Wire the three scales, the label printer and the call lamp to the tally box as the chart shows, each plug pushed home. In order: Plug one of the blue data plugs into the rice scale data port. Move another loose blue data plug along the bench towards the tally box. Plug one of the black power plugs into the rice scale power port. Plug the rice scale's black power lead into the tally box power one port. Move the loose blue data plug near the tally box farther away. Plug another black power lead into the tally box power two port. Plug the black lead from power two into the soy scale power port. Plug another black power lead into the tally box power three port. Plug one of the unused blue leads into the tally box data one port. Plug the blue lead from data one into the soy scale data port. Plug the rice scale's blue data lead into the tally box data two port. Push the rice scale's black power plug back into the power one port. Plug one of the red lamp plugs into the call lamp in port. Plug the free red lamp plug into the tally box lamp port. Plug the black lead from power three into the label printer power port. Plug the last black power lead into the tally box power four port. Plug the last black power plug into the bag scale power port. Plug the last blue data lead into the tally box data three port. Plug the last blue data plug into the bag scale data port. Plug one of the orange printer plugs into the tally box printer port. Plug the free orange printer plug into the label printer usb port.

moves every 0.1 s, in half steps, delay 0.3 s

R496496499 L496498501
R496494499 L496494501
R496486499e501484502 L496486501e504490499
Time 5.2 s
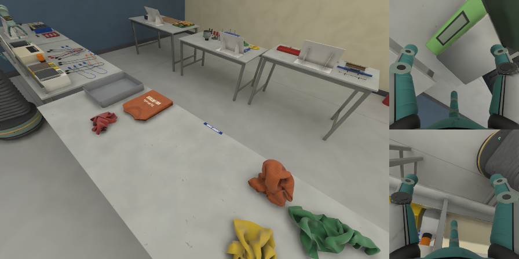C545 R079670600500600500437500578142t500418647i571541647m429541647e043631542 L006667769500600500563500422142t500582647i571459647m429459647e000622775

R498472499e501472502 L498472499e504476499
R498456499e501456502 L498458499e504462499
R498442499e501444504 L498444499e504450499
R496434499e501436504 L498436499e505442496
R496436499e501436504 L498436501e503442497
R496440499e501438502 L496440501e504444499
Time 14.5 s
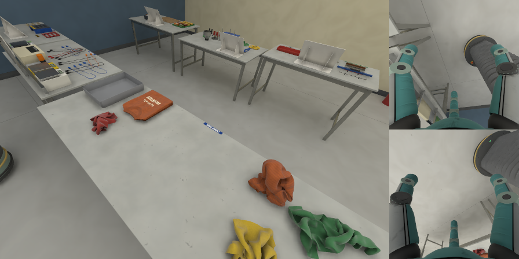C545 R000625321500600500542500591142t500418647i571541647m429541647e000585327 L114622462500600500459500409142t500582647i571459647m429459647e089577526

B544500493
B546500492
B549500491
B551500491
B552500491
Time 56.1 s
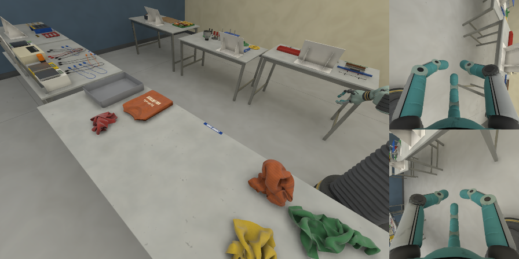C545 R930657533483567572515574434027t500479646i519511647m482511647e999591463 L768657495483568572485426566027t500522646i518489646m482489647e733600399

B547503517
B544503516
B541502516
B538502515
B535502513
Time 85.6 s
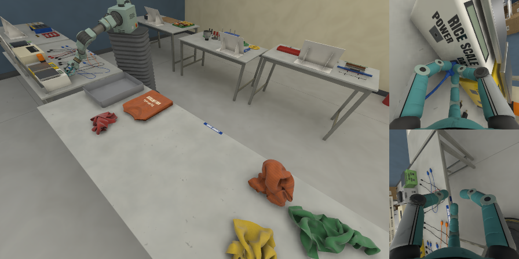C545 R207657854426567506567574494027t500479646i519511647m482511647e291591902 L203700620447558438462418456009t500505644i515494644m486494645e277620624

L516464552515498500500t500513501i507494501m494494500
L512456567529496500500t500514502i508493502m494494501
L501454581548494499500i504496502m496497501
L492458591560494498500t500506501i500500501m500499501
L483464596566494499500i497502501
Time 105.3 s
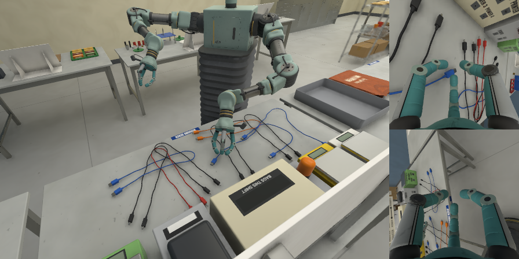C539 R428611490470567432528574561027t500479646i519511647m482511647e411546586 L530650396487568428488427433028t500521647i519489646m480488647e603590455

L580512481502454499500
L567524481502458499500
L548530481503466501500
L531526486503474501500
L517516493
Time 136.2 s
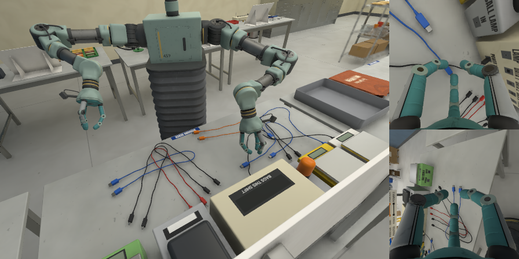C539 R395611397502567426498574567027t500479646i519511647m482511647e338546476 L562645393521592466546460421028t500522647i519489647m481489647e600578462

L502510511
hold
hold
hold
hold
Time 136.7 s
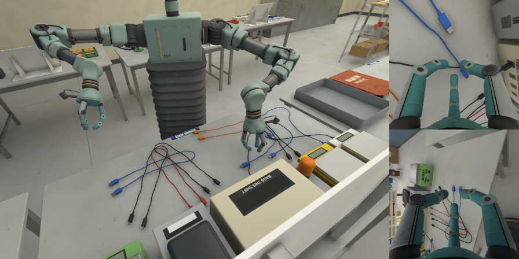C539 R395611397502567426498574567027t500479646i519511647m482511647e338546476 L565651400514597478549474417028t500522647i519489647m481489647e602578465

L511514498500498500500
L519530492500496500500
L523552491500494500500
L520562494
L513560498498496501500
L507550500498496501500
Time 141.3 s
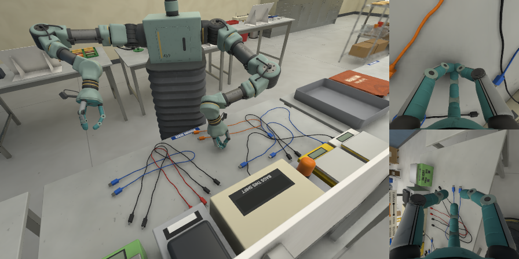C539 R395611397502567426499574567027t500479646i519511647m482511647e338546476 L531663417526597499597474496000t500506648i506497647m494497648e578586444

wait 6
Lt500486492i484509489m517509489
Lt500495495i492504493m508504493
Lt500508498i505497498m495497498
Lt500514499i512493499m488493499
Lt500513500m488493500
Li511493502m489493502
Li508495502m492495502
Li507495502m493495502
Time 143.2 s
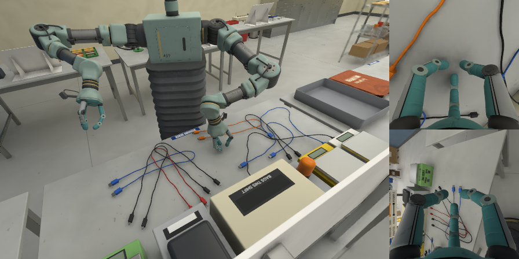C539 R395611397502567426499574567027t500479646i519511647m482511647e338546476 L531663418526597499597474496026t500521646i518490646m481490646e578586444

L478440500i498501500m502501500
L465436502i496502499m504503499
L445450504
L433474505
L434496507i499501500
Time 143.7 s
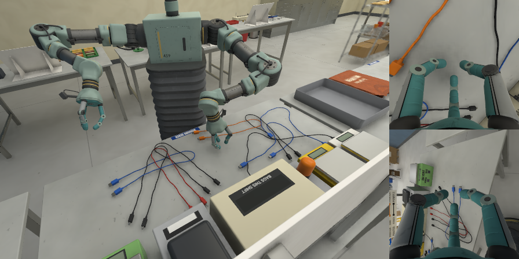C539 R395611397502567426498574567027t500479646i519511647m482511647e338546476 L529657418526597499597474496032t500521646i522487647m478487647e578582443

L447510505
L467510506
hold
hold
hold
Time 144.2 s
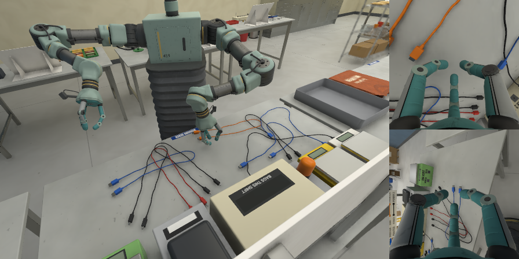C539 R394612397502567426499574567027t500479646i519511647m482511647e338546476 L517654418526597499596474496027t500521646i519489647m481489647e569578436

L501498502
hold
B503494496
B510482486
B517469476
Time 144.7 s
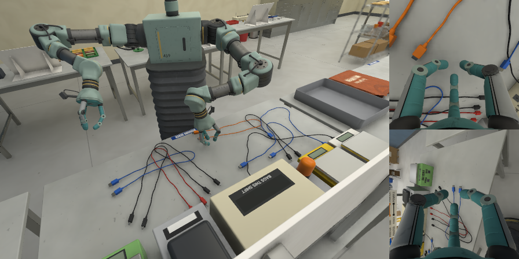C539 R395611397502567426498574567027t500479646i519511647m482511647e338546476 L516654418526597499597474496027t500521646i519489647m481489647e567579435

B521461470
B521461471
B516471478
B508486489
hold
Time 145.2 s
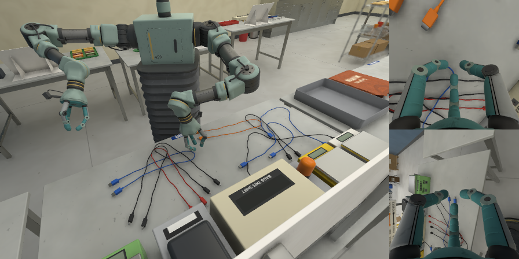C539 R373612395497567426503574567027t500479646i519511647m482511647e325546478 L496654408525597498596474489027t500521646i519489647m481489647e550579424

hold
hold
hold
hold
hold
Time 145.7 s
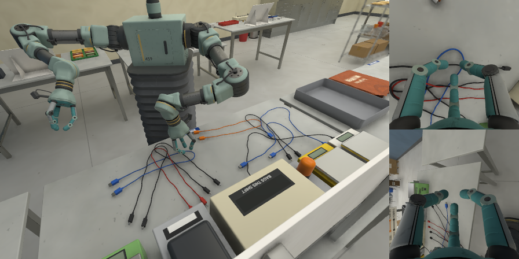C539 R366610396495567426504574567027t500479646i519511647m482511647e316545479 L489654406525597496596475487027t500521646i519489647m481489647e541579417

hold
hold
hold
hold
hold
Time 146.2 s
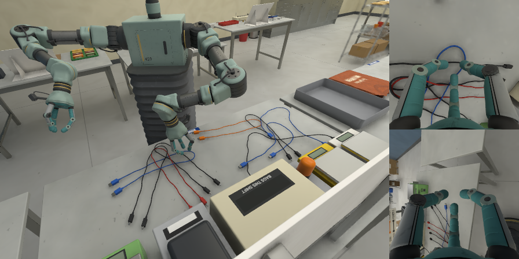C539 R363612395495567426505574567027t500479646i519511647m482511647e316546480 L486654404526597497596474487027t500521646i519489647m481489647e539579417

hold
hold
L511484495499494496500
L524470486499488491500
L547460473499478484500
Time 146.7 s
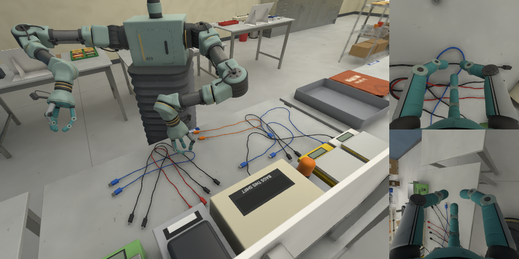C539 R364611395495567426505574567027t500479646i519511647m482511647e316546480 L487654405526597497596474487027t500521646i519489647m481489647e539579417

L564460463498472480500
L583466455500466476500
L596472448501464473500
L602476444502462472500
L608480442504462471500
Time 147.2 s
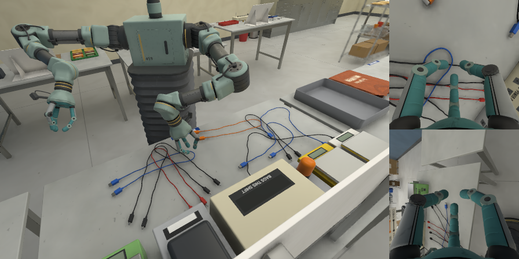C539 R364611396495567426505574567027t500479646i519511647m482511647e316546480 L494649400534594499594466498027t500521646i519489647m481489647e539573416

L608486442506460469500
L609492444507460471500
L612500447508462470500
L611510450508462473500e475532495
L604522460509466474500
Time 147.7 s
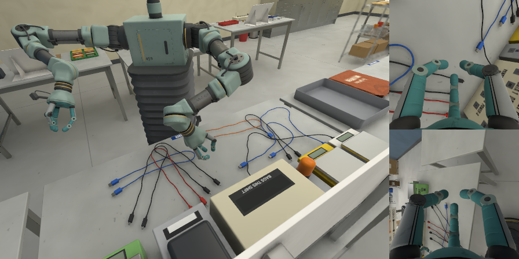C539 R364611396495567426505574567027t500479646i519511647m482511647e316546480 L514645389550586513583448520027t500521646i519489647m481489647e541566415

L592532471510470479500
L572536484507476483500
L550534495505482487500
L529522500
L514510503
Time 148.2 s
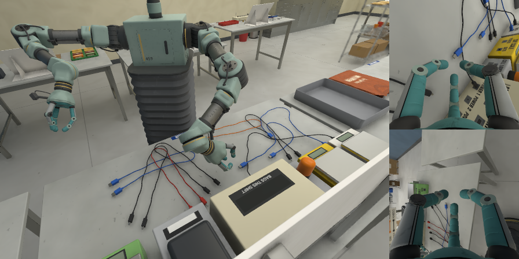C539 R364611395495567426505574567027t500479646i519511647m482511647e316546480 L535649380559574532566433534027t500521646i519489647m481489647e536571414

hold
L502498503500500500500
hold
hold
hold
L515502511
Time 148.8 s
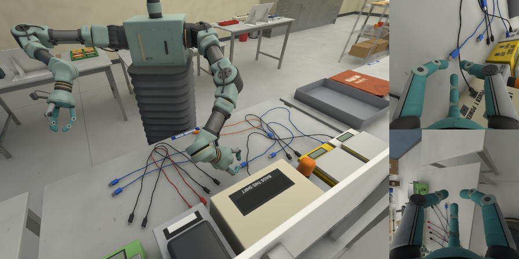C539 R364611396495567426505574567027t500479646i519511647m482511647e316546480 L540652380560571537560429537027t500521646i519489647m481489647e532577414

L530508523500502500500
L547518533
L555526537500504500500
L555538537
L549544532
L533544523500502500500
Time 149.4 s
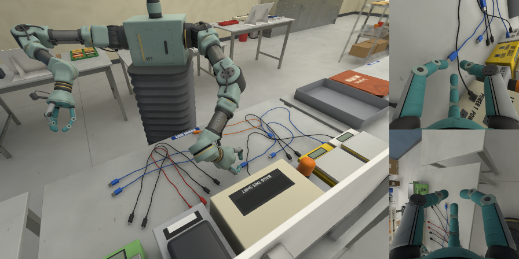C539 R364612395495567426505574567027t500479646i519511647m482511647e316546480 L543654382560571537561429537027t500521646i519489647m481489647e536577416

L520536515
L510524510
hold
hold
Lm500498501
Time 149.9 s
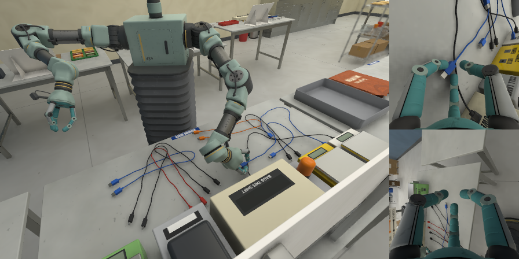C539 R364611396495567426505574567027t500479646i519511647m482511647e316546480 L551662387561571536561429535027t500521646i519489647m481489647e543582419

Li501497501m500497501
Lt500496500i497500501m504500501
hold
Lt500496501i496500501m504500501
Lt500496500i496500500m505500500
Lt500495500i500498500m500498500
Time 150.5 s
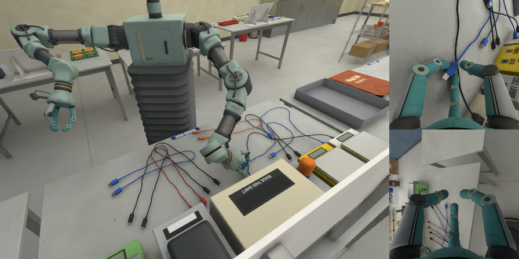C539 R364611396495567426505574567027t500479646i519511647m482511647e316546480 L552663387561571536561429536024t500520646i518492646m482492646e543583419

Lt500495500
Lt500495500
Lt500495500
Lt500495500
Lt500496498i495500499m505501499
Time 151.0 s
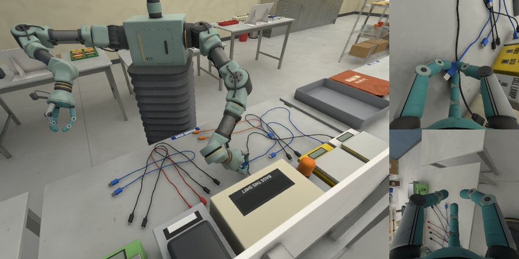C539 R364611396495567426505574567027t500479646i519511647m482511647e316546480 L552663388561571536561429535015t500513647i515493646m485494646e543583420

Lt500490494i487506494m514506494
Lt500484490i479510488m521510488
L502492503t500484491i478511487m522511487
L499476503t500486492
L496460501
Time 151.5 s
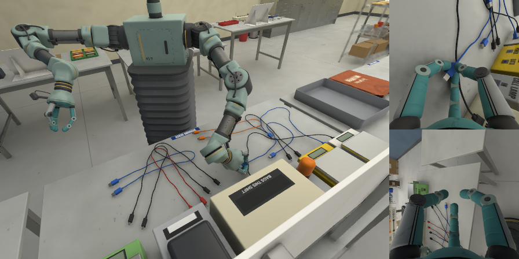C539 R364611396495567426505574567027t500479646i519511647m482511647e316546480 L552663388561571536561429535010t500508646i515493646m486494646e543583420

L493446497
L489450495m521510487
L492464498
hold
hold
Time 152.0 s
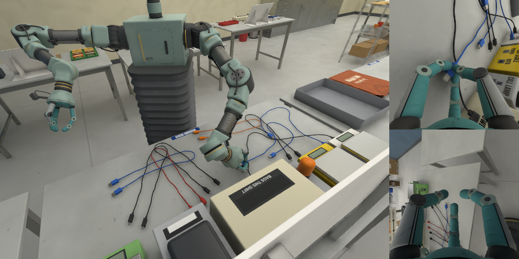C539 R364611395495567426505574567027t500479646i519511647m482511647e316546480 L551659387561571536561429536006t500504644i514494646m487495646e545579419

L501496502
hold
L501496504500498500500
L494490516500490500500
L486482532502480499500
L476478550502468499500
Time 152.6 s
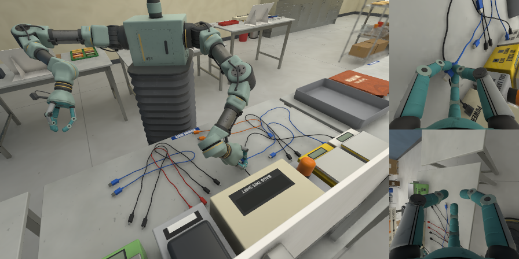C539 R364611395495567426505574567027t500479646i519511647m482511647e316546480 L550655387561571536561429535006t500504644i514494646m487495646e545576419

L468478563503460498500
L460486569503454498500
L455496568503450498500
L448514565503448498500
L445528557503450498500
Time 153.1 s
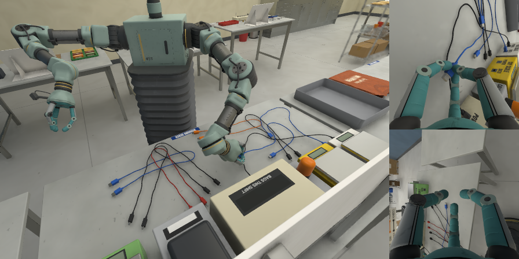C539 R364611395495567426505574567027t500479646i519511647m482511647e316546480 L547652393556570544555429543006t500504644i514494646m487495646e546573418

L446542538503454498500
L453550516503462498500
L464550498e452566497
L477542492503486501500
L488526494
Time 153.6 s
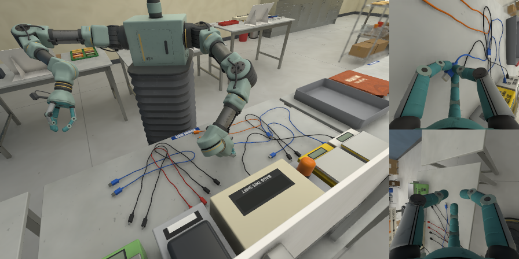C539 R364611396495567426505574567027t500479646i519511647m482511647e316546480 L537655405539568562537427557006t500504644i514495646m487495646e544574418

hold
L500502500498500501500
hold
hold
hold
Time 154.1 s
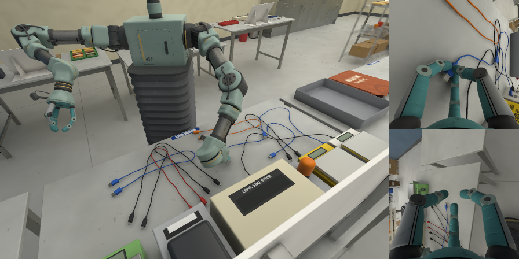C539 R364612395495567426505574567027t500479646i519511647m482511647e316546480 L531663405532567567530425560006t500504644i514495646m486495646e538583417

Lt500494497i489505494m511505494
Lt500499500i499500500m501500500
Lt500502500i501499500m499499500
Lt500503500i502499500m498499500
Lt500504499i503498499m497498499
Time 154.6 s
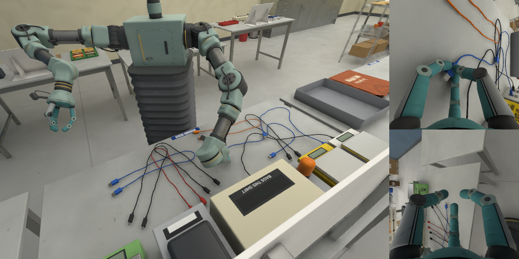C539 R364611396495567426505574567027t500479646i519511647m482511647e316546480 L531663404532567567530426560007t500504644i514494646m486495646e538583417

Lt500512501i506496500m494496500
Lt500514502i505495500m495495500
Lt500511502i503496501m498496501
Li502496501m499496501
Lt500502501i502496502m499496502
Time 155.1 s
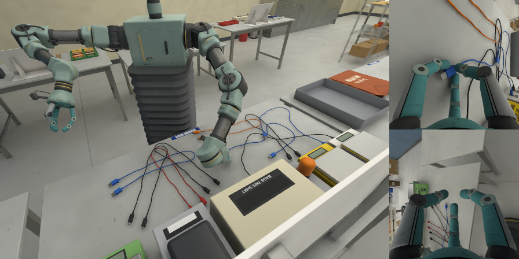C539 R364611395495567426505574567027t500479646i519511647m482511647e316546480 L531663404532567567530426560019t500513644i518492645m482493646e538583417

L502498503i502495502m499495502
L502494503
L506482501i502494502m499494501
L514466500
L524448500500508500500i502496501
L536436502500520500500i500501500m501502500
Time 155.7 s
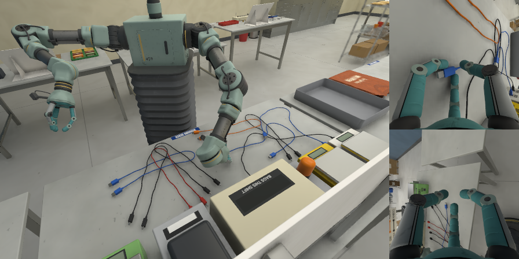C539 R364611396495567426505574567027t500479646i519511647m482511647e316546480 L531663405532567567530426560027t500521647i520489646m481490647e538582417

L545436505498536501500i498504499
R502496503 L557444509498552501500i497504499m501503500
L563456514498566501500
L569466518498572501500
L569474523497574502500
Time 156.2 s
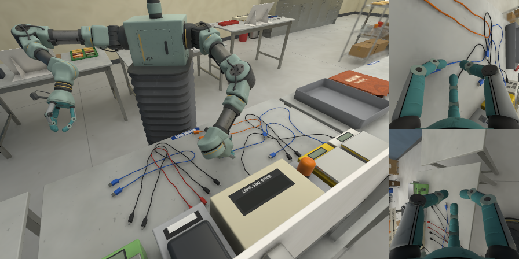C539 R364611395495567426505574567027t500479646i519511647m482511647e316546480 L537653404539568562537426557029t500521647i521487647m481488647e544575418

L573482528497574502500
L575484528498574504500e587502559
L575486528499574503500e588510568
L574488527499574503500
L576488525498574501500
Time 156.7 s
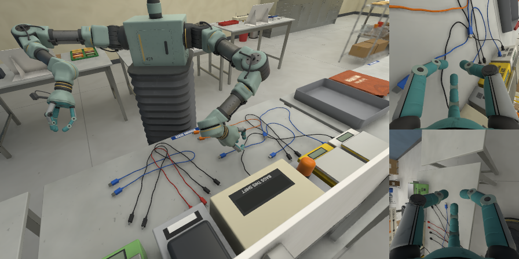C539 R364611395495567426505574567027t500479646i519511647m482511647e316546480 L551647407563569535561428533027t500521647i519489647m481489647e558568424

L575490524498576501500
L576490525498574501500
L576490525498574501500
L578490524498574501500
L579490523500576500500
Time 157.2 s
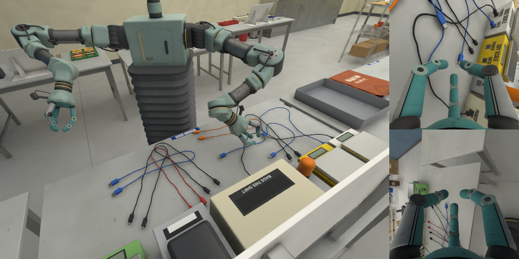C539 R364611395495567426505574567027t500479646i519511647m482511647e316546480 L566646410571571500571429499027t500521647i519489647m481489647e577570440

L579492523500576500500
L578494521499578498500
L580496520497578499500
L579500519497578499500
L580506518497578499500
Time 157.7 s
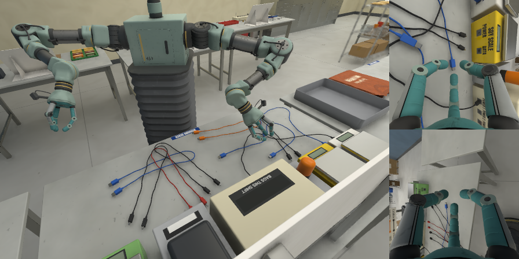C539 R365611396495567426505574567027t500479646i519511647m482511647e316546480 L582645414561572466563430465027t500521647i519489647m481489647e594569467

L577516513499578498500
L572528509499578498500
L560538502500572500500
L547540497500562500500
L529532497501546502500
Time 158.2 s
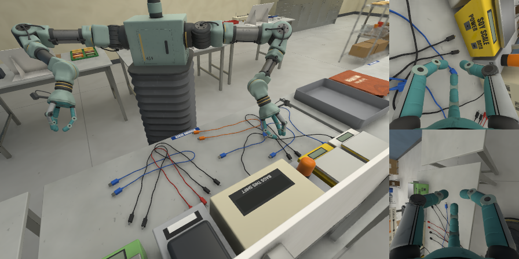C539 R365611396495567426505574567027t500479646i519511647m482511647e316546479 L596646416537571440537429439027t500521647i519489647m481489647e601559496

L517520500
hold
L501500502500504500500
hold
hold
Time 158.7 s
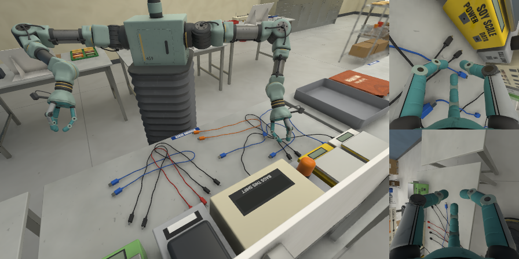C539 R365611395495567426505574567027t500479646i519511647m482511647e316546479 L603653415514571431514430430027t500521647i519489647m481489647e601557501

L500504486500502500500
L503512469500504500500
L504522449499508498500
L504530439499508498500
L503536437499508498500
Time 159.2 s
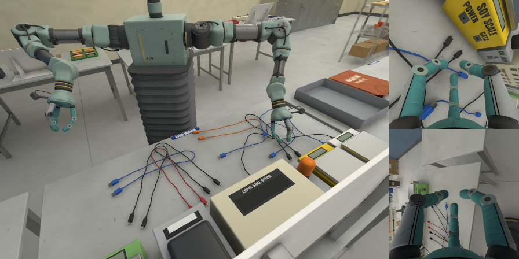C539 R365611396495567426505574567027t500479646i519511647m482511647e316546479 L604653414513571431513430430027t500521647i519489647m481489647e602557501

L503540444
L503538459
L503532473500502500500
L503520486
hold
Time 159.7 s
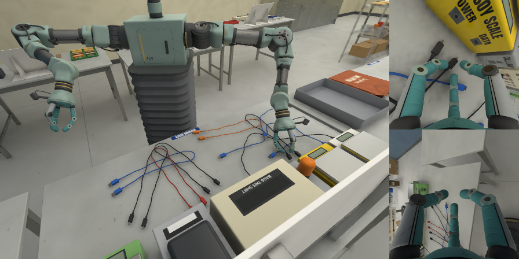C539 R365611395495567426505574567027t500479646i519511647m482511647e316546479 L604660402510571430509429430027t500521647i519489647m481489647e601563489

Lm500498500
hold
Li501496501m499496501
Lt500496500i497498501m503499501
Lt500495500i497499501
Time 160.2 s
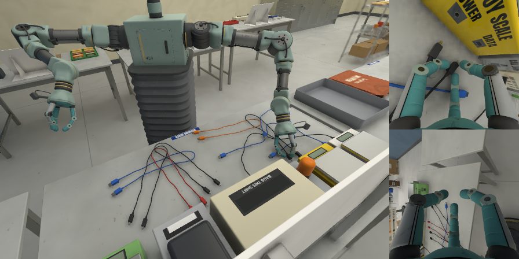C539 R364611396495567426505574567027t500479646i519511647m482511647e316546479 L605663400509571430509429430024t500521647i518492646m482492646e600566484

Lt500495500i497499501m503499501
Lt500495500i496500501m504500501
L499502503t500495500i496500501m504500501
Lt500495500i496500501m504500501
Lt500495500i500497500m500497500
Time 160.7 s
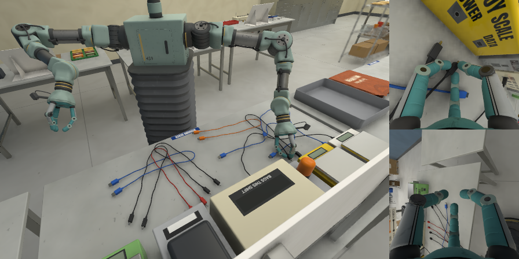C539 R364611396495567426505574567027t500479646i519511647m482511647e316546479 L605663400509571430509429430016t500516647i515494646m485494646e599566484

Lt500498500i498498500m502498500
Lt500494496i490503495m510503495
Lt500488493i482508490m518508490
L499500503t500484490i477511485m523511485
L499488503m522510486
L499476506t500486492i478509486
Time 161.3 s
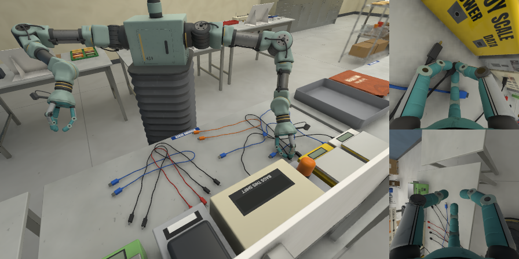C539 R364611396495567426505574567027t500479646i519511647m482511647e316546479 L605664400509571430509429430010t500511647i513495646m487495646e599566484

L500460507t500488493m522509486
L500448510t500490494i477509486
L496444512
L493450515
L494464512
